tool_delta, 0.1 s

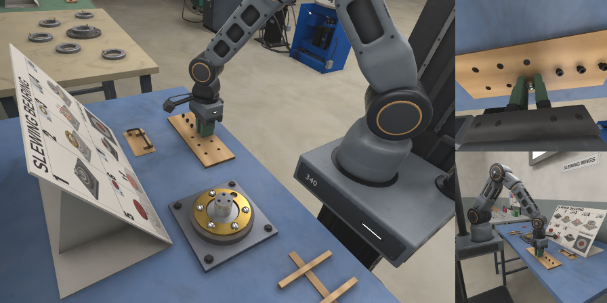R -28 460 651, 0 100 0, -55 0 84, 15. Base. Camera 482, 5 63 77, 100 -8 0

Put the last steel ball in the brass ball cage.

R500500496500500500495 B500500500
